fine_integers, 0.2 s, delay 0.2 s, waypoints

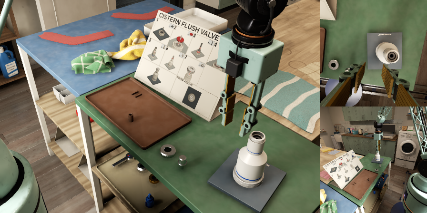R 554 -389 222, 1 0 -100, -13 -99 0, 46. Camera -86 -675 793, 60 52 -61, 66 -76 0
55435,-38902,22153,-31342,2016,-105,4603

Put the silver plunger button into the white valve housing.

51512,-31552,16408,-31242,2086,-7,4603
